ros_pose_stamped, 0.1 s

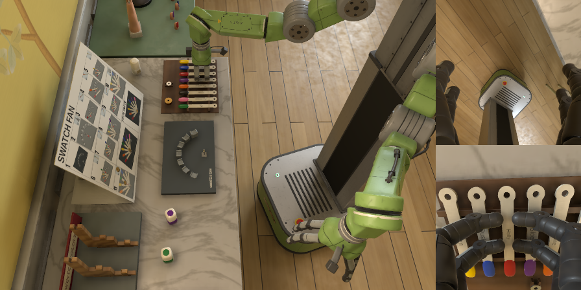R 435 -376 812, 0 0 -100, 30 95 0, 8, tips 18 -13 130, 18 12 131, -18 12 131, -18 -12 131. L 386 397 1015, 16 -2 -99, 61 -79 12, 126, tips 18 74 147, 18 -74 147, -18 -74 147, -18 74 147. Base. Camera 704 535 1898, -18 -48 -86, -95 32 2
right_pose: {position: {x: 0.4348, y: -0.3761, z: 0.8125}, orientation: {x: -0.152, y: -0.988, z: 0.000, w: 0.001}}
right_gripper: {position: 0.0084}
right_thumb: {thumb_x: 0.0184, thumb_y: -0.0125, thumb_z: 0.1302}
right_index: {index_x: 0.0184, index_y: 0.0119, index_z: 0.1305}
right_middle: {middle_x: -0.0184, middle_y: 0.0122, middle_z: 0.1308}
right_ring: {ring_x: -0.0184, ring_y: -0.0122, ring_z: 0.1310}
left_pose: {position: {x: 0.3863, y: 0.3966, z: 1.0145}, orientation: {x: 0.942, y: 0.325, z: 0.074, w: 0.035}}
left_gripper: {position: 0.1261}
left_thumb: {thumb_x: 0.0184, thumb_y: 0.0740, thumb_z: 0.1466}
left_index: {index_x: 0.0184, index_y: -0.0741, index_z: 0.1465}
left_middle: {middle_x: -0.0184, middle_y: -0.0741, middle_z: 0.1465}
left_ring: {ring_x: -0.0184, ring_y: 0.0741, ring_z: 0.1465}
base: {forward: 0.0000, left: 0.0000, turn_left: 0.000}

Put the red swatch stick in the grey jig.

right_pose: {position: {x: 0.4347, y: -0.3762, z: 0.8138}, orientation: {x: -0.152, y: -0.988, z: 0.000, w: 0.001}}
right_gripper: {position: 0.0000}
right_thumb: {thumb_x: 0.0184, thumb_y: -0.0075, thumb_z: 0.1272}
right_index: {index_x: 0.0184, index_y: 0.0039, index_z: 0.1255}
right_middle: {middle_x: -0.0184, middle_y: 0.0032, middle_z: 0.1257}
right_ring: {ring_x: -0.0184, ring_y: -0.0033, ring_z: 0.1259}
left_pose: {position: {x: 0.3862, y: 0.3965, z: 1.0147}, orientation: {x: 0.942, y: 0.325, z: 0.074, w: 0.036}}
